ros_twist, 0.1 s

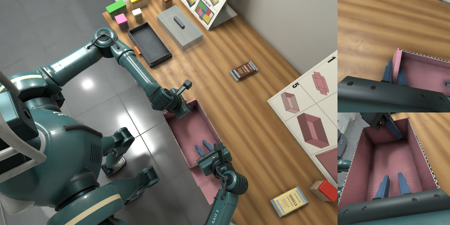R 442 -217 823, 8 75 -66, 100 -9 2, 24. L 502 -53 828, 52 -8 -85, -15 -99 1, 10. Base. Camera 285 -287 1579, 17 32 -93, 82 -57 -5

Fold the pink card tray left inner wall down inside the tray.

right_twist: {linear: {x: 0.000, y: 0.000, z: 0.000}, angular: {x: 0.00, y: 0.00, z: 0.00}}
right_gripper: {position: 0.024}
left_twist: {linear: {x: 0.000, y: -0.002, z: -0.004}, angular: {x: 0.00, y: 0.00, z: 0.00}}
left_gripper: {position: 0.008}
cmd_vel: {linear: {x: 0.000, y: 0.000}, angular: {z: 0.00}}
